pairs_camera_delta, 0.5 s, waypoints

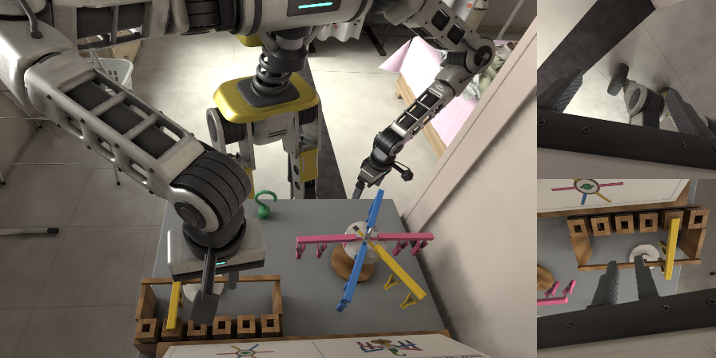R -70 150 459, -7 66 75, -97 11 -19, 22. L 319 38 1023, -8 66 74, -76 45 -48, 110. Base. Camera 1405, 7 -66 -74

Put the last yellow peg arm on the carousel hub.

R: position x=-67 y=+35 z=-1 rotation rx=-0.3 ry=+4.4 rz=+5.4 | L: position x=+0 y=+0 z=+0 | base forward=+0 left=+0 turn_left=+0.0
